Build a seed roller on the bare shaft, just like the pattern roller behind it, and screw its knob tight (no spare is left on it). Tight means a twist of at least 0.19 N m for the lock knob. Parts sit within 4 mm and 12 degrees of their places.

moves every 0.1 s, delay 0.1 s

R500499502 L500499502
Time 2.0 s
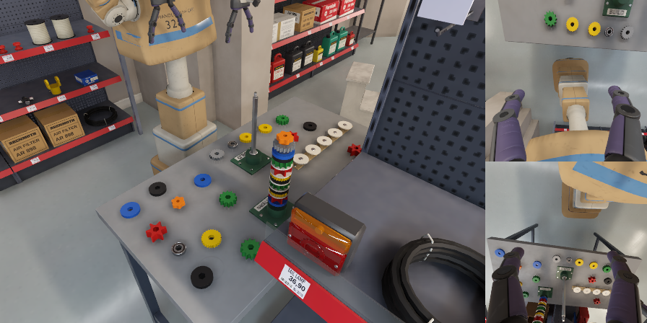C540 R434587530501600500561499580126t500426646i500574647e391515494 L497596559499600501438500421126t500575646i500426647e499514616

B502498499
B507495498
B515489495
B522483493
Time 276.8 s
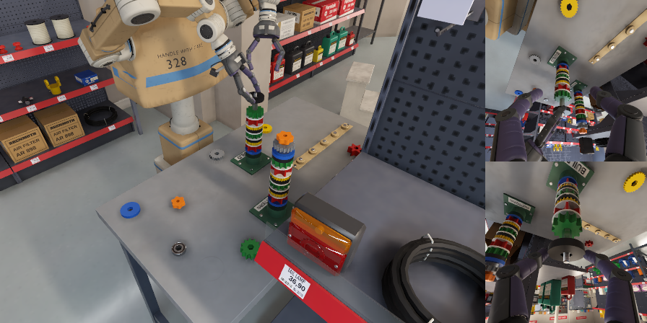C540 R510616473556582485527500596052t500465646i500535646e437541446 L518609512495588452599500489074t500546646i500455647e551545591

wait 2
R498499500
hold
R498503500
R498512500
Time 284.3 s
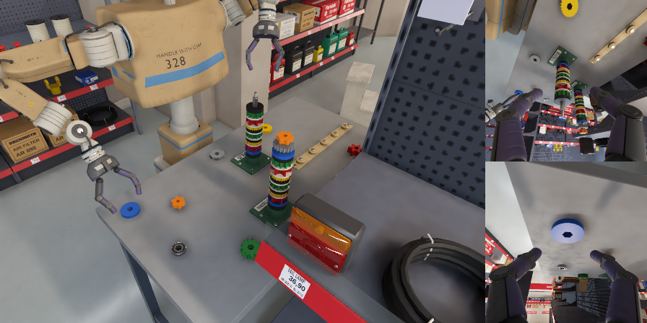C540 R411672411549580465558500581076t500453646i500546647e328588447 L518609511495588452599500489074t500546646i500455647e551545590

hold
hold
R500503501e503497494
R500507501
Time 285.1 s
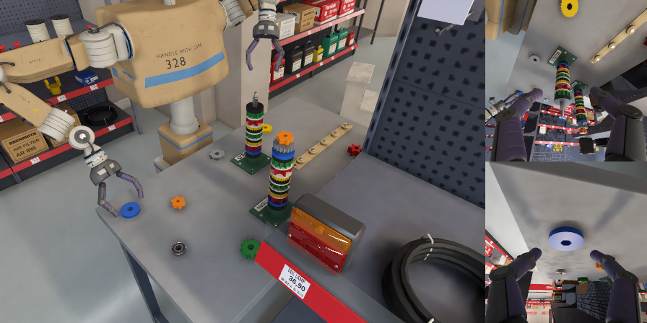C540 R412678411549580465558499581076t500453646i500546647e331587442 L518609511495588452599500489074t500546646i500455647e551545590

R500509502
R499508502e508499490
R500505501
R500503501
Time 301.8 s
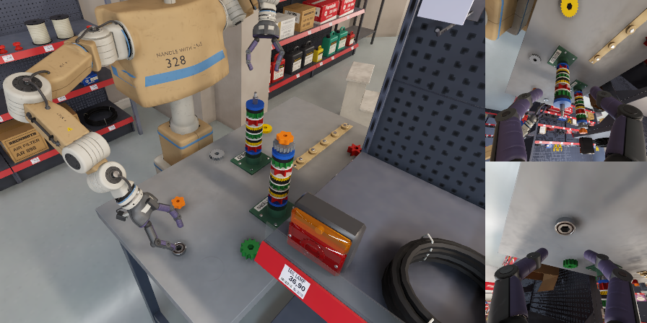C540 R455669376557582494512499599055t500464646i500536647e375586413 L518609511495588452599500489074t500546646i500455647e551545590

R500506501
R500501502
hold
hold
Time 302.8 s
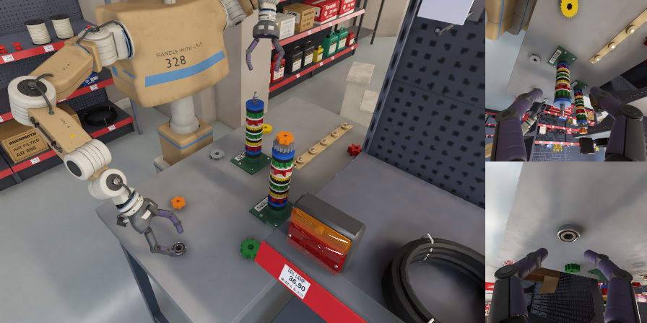C540 R455672375557582493513499599055t500464646i500536647e376588413 L518609511495588452599500489074t500546646i500455647e551545590

R500498501
hold
R500500501
R500503502
R500507503
R500511503
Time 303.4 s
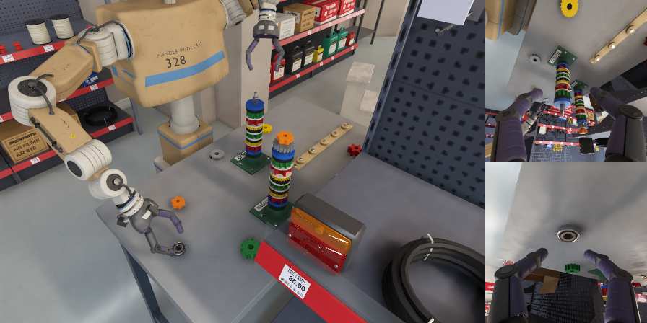C540 R455673375557582493513499599055t500464646i500536647e377588413 L518609511495588452599500489074t500546646i500455647e551545590

R499513503
R500511502
R499510502
R500507502
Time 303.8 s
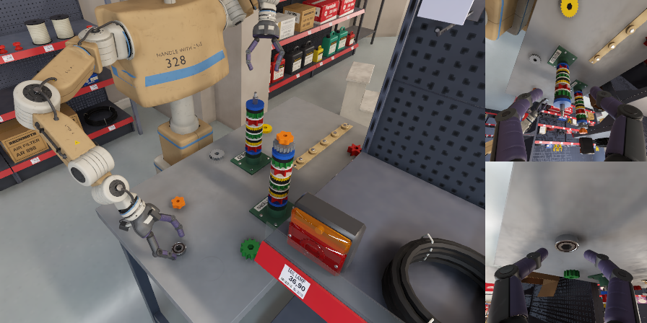C540 R455679375557582493513499599055t500464646i500536647e378591413 L518609511495588452599500489074t500546646i500455647e551545590

R500506502
R500503501
R500502501
hold
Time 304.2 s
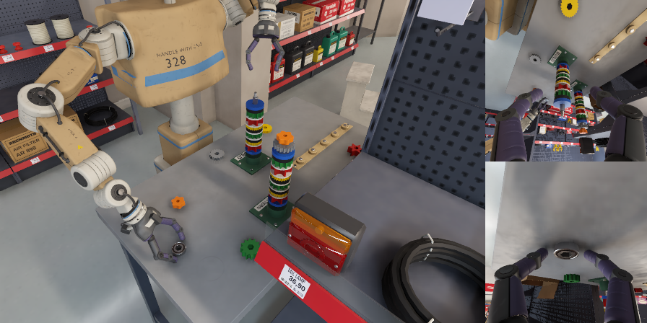C540 R455682376557582493513499599055t500464646i500536647e379593413 L518609511495588452599500489074t500546646i500455647e551545590

R499500502
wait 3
Rt500509500i500491500
Rt500512500i500488500
Rt500512500i500488500
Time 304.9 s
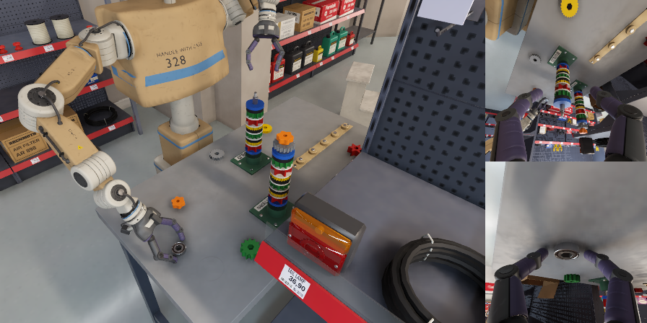C540 R455682375558581493513500599053t500465646i500535647e379593413 L518609512495588452599500489074t500546646i500455647e551545590

Rt500508500i500492500
Rt500504499i500495499
Rt500507498i500489497
Rt500510496i500485495
Rt500510497
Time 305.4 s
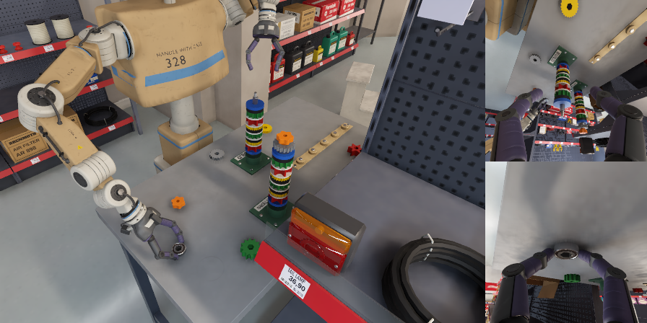C540 R455682375558581493513500599036t500473646i500526647e379593413 L518609512495588452599500489074t500546646i500455647e551545590

Rt500511497i500485496
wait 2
R500499503
R500497503
R500495502
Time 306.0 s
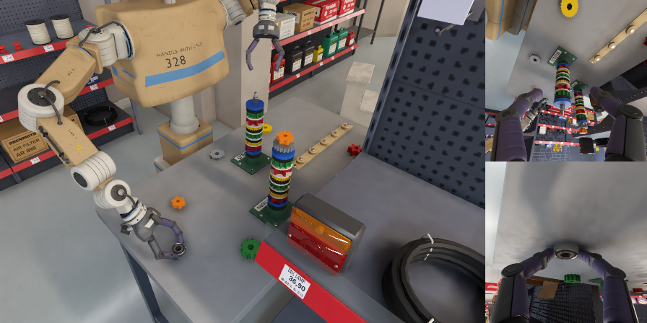C540 R455682375558581493513500599034t500474646i500525646e379593413 L518609512495588452599500489074t500546646i500455647e551545590

R500492501t500509498i500487497
R500488501t500506499i500492498
R499484502t500505499i500493498
R500479504
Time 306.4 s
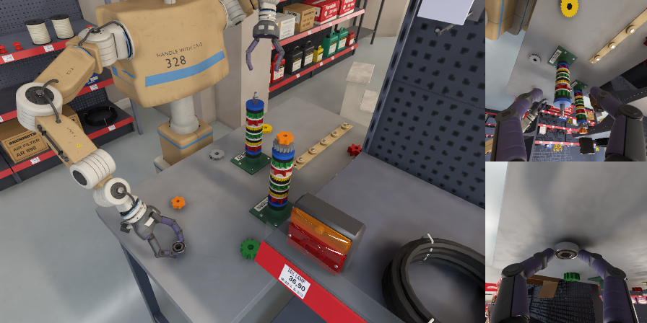C540 R455680376557582493513500599035t500474646i500526647e378592413 L518609511495588452599500489074t500546646i500455647e551545590

R503477507t500506498i500491498e497486499
R507475513t500507498i500490497
R509475518t500509498i500488497
R512474524i500487496
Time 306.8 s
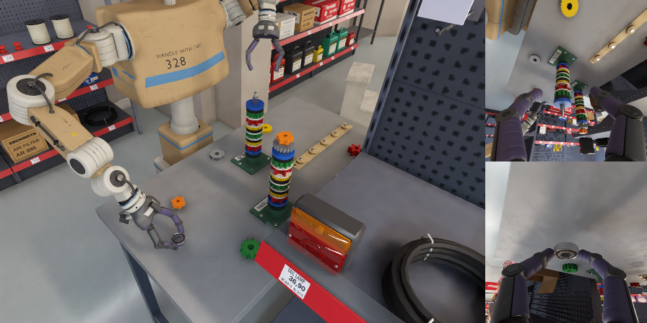C540 R457671378557582493513500599035t500474646i500526647e375587413 L518609511495588452599500489074t500546646i500455647e551545591

R514474528501501500500t500510497i500485496
R516473531t500511497
R518471533500501500500
R518470534500501500500
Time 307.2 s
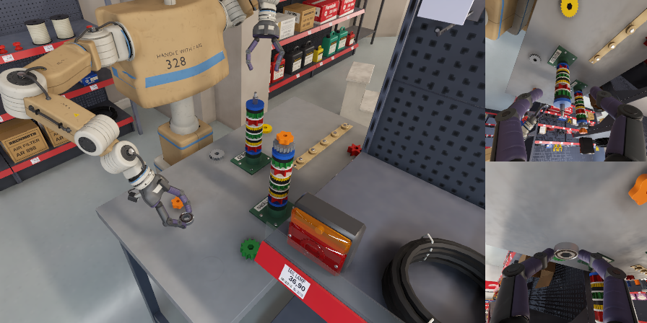C540 R461662387557582492514499599034t500474646i500526646e373583413 L518609511495588452599500489074t500546646i500455647e551545591

R519469535500501500500t500510497i500484496
R519470535500501500500
R519470535500502500500
R519469535e523481498
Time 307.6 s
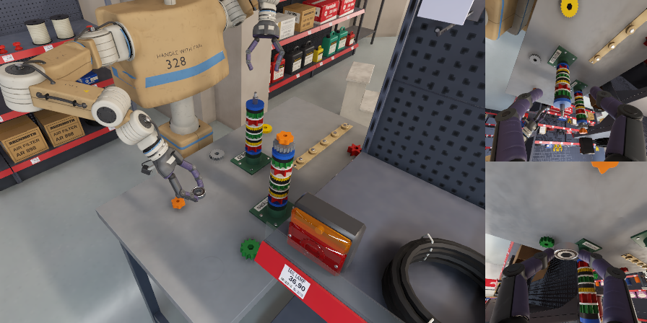C540 R470649402557581491516500599034t500475646i500526647e376578413 L518609512495588452599500489074t500546646i500455647e551545591

R519470535501501501500
R519470536501501501500
R518471536500502500500
R518470534500502500500
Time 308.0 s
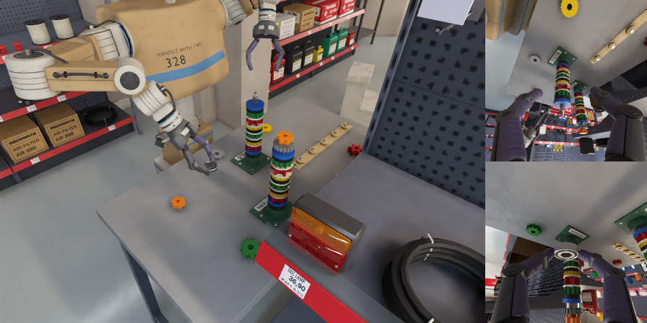C540 R478637416557582490519499598034t500475646i500526647e386570412 L518609512495588453599500489074t500546646i500455647e551544590

R519469534500502500500e533473508
R519469535
R518469535500502500500
R518469536
